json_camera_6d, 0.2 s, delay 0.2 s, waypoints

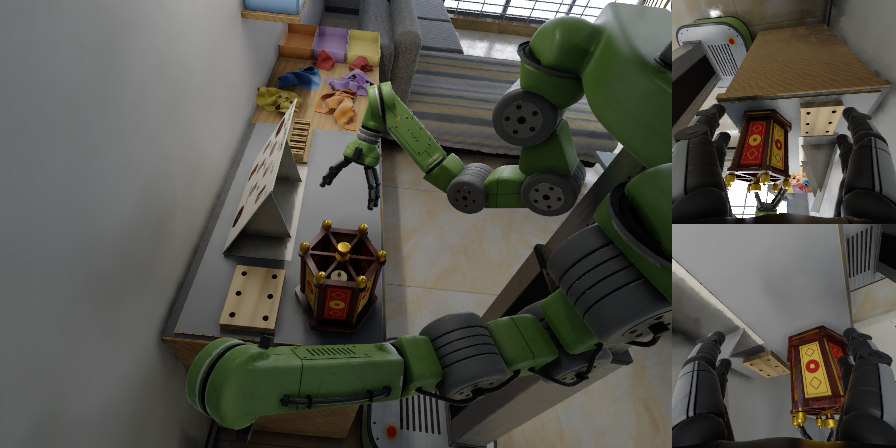R 37 -85 994, -30 86 41, 86 43 -29, 126, tips 18 -74 147, 18 74 146, -18 74 147, -18 -74 146. L -109 248 635, 1 31 95, -98 -20 7, 126, tips 18 74 147, 18 -74 146, -18 -74 146, -18 74 147. Base. Camera 1645, 8 -67 -74
{"right": {"position": [0.037, -0.085, 0.994], "rotation": [0.426, -0.264, 0.866, 0.855, 0.429, -0.290], "gripper": 0.126, "thumb": [0.018, -0.074, 0.147], "index": [0.018, 0.074, 0.146], "middle": [-0.018, 0.074, 0.147], "ring": [-0.018, -0.074, 0.146]}, "left": {"position": [-0.109, 0.248, 0.635], "rotation": [-0.213, 0.931, -0.298, -0.977, -0.200, 0.075], "gripper": 0.126, "thumb": [0.018, 0.074, 0.147], "index": [0.018, -0.074, 0.146], "middle": [-0.018, -0.074, 0.146], "ring": [-0.018, 0.074, 0.147]}, "base": [0.000, 0.000, 0.000]}

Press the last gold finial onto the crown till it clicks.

{"done": true}
